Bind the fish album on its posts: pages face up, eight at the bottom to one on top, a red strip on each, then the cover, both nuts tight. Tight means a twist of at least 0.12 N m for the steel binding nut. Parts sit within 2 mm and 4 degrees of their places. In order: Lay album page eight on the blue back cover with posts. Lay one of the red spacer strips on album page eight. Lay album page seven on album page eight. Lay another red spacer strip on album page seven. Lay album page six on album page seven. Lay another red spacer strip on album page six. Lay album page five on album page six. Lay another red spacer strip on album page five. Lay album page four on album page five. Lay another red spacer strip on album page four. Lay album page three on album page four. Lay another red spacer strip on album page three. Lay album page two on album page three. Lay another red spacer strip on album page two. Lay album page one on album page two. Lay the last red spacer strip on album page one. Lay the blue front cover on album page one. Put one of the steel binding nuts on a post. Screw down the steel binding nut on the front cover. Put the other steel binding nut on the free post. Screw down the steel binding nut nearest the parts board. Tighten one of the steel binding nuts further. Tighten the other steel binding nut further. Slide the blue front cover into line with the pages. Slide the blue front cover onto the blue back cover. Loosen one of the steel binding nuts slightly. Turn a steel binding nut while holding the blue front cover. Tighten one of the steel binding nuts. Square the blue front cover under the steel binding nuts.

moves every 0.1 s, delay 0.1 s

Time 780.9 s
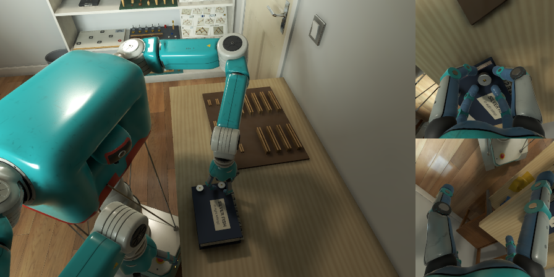C547 R464661297499600499599501517126t500428623i595500610m500572623r405500610e426615238 L512682367500600500591500542040t500527623i526500623m500474623r474500623e519604435

L499498500500455500500e500495499
L499499500500446500500
L499499500501445500500
L499500500501444500500
L499499500500444500500e499498498
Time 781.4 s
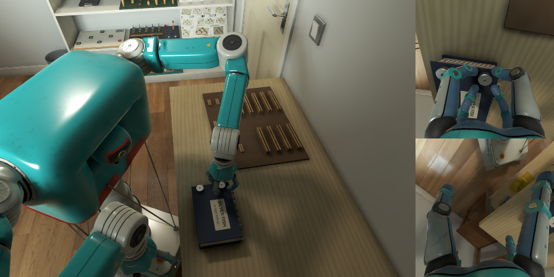C547 R464661297499600499599501517126t500428623i595500610m500572623r405500610e426615238 L511682366500600500536500593037t500525623i525500623m500475623r475500623e519603434

L499499500500444500500
L499498500500444500500
L500499500500444500500e499498499
L500498500500444500500
L499498501501444500500
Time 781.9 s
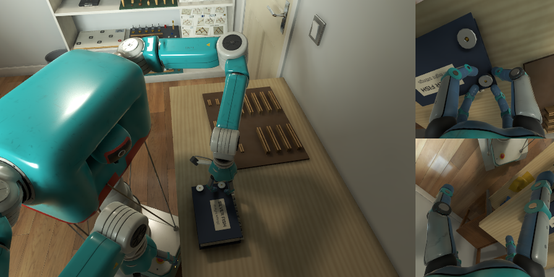C547 R464661298499600499599501517126t500428623i595500610m500572623r405500610e425615238 L511683366500600500435500576037t500525623i525500623m500475623r475500623e519602434

L499497501500444500500e499495498
L500498500500444500500
L499498500500444500500
L499499500500444500500
L500498500500448500500t500496500i496500500m500504500r504500500e499495498
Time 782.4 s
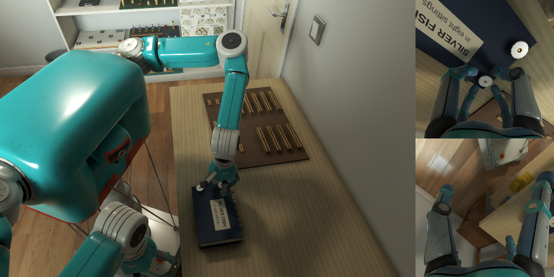C547 R464661297499600499599501517126t500428623i595500610m500572623r405500610e425615238 L511682366500600500402500480037t500525623i525500623m500475623r475500623e519600433

L499498501500468500500t500495500m500505500
L499497501500489500500t500495500i495500500m500505500r505500500
Lt500495500i495500500m500505500r505500500
L500498500500500500500t500495500i495500500m500505500r505500500
Lt500495500i495500500m500505500r505500500
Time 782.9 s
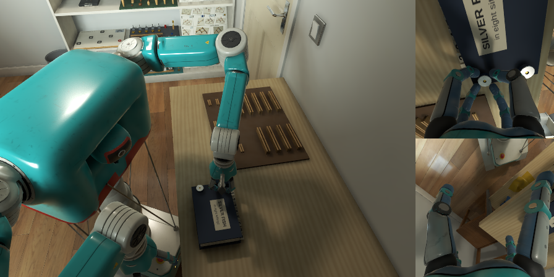C547 R464661297499600499599501517126t500428623i595500610m500572623r405500610e425615238 L511682367500600500424500435026t500519623i520500623m500480623r480500623e518599433

Lt500499500i495500500m500501500r501500500
Lt500499499i499500499m500502499r502500499
Lt500491496i489500495m500513494r512500494
Lt500484491i479500488m500523487r523500487
L499498500t500479488i473500482m500529481r529500482
L499498500
hold
Li475500484
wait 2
L499498501500525500500
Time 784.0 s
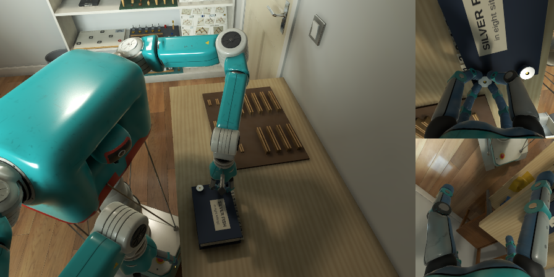C547 R464661297499600499599501517126t500428623i595500610m500572623r405500610e425615238 L511683366500600500424500435019t500515622i515500622m500483623r483500623e518599433

L499498501500546500500
L499498501500533500500
hold
hold
L500498500499500500500
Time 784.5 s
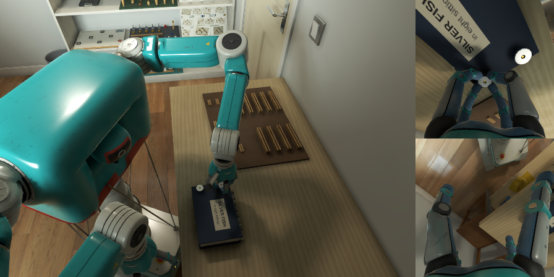C547 R464661297499600499599501517126t500428623i595500610m500572623r405500610e425615238 L511683366500600500403500474019t500515622i515500622m500483623r483500623e519600433

hold
hold
L500498500500525500500e500499500
L500498501500546500500
L500498500500534500500
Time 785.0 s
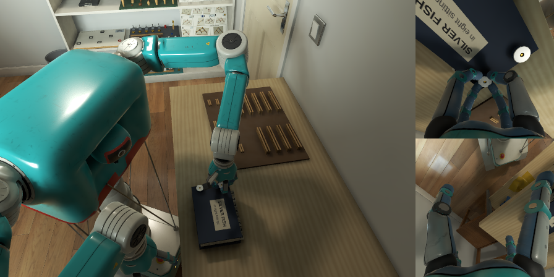C547 R464661297499600499599501517126t500428623i595500610m500572623r405500610e425615238 L511683366499600500401499489019t500515622i515500622m500483623r483500623e519600433

hold
hold
hold
L500498500499525499500t500482489i475499484m499529481r528499482e500500502
L499498500499546500500i475499484m499529481r528499482
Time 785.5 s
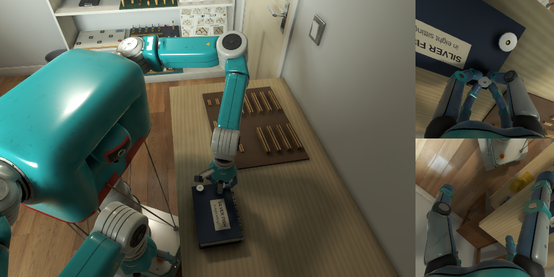C547 R464661297499600499599501517126t500428623i595500610m500572623r405500610e425615238 L511683366499600500402499519019t500515622i515500622m500483623r483500623e519601433

L500498500500534500500i476499484m499529481r528499482
L500498500500512500500i476499484m499529481r528499482
Li475499484m498529481r528499482
Li475499484m498529481r528499482
L499498500500504500500i476499484m498529481r528499482
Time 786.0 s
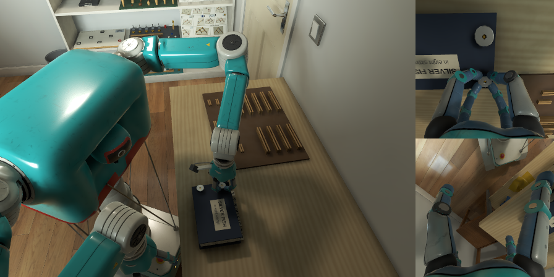C547 R464661298499600499599501517126t500428623i595500610m500572623r405500610e425615238 L511683366500600500420500560019t500515622i515500622m500483623r483500623e519602434

L499498500499525500500i476499484m498529481r528499482e499498499
L499498500499543500500i476499484m498529481r528499482
L499498500500532500500i476499484m498529481r528499482
L499498499500512500500i476499484m498529481r528499482
Li476499484m498529481r528499482
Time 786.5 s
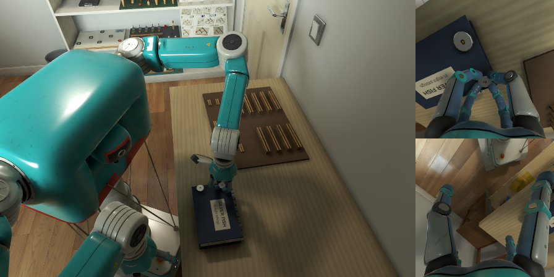C547 R464661298499600499599501517126t500428623i595500610m500572623r405500610e425615238 L511683367500600500452500588019t500515622i515500622m500483623r483500623e519602434

Li476499484m498529481r528499482
L499498499500504500500i476499484m498529481r528499482
L499498499500525500500i476499484m498529481r528499482
L499498499499543500500i476499484m498529481r528499482e500501499
L499498499499532500500i476499484m498529481r528499482
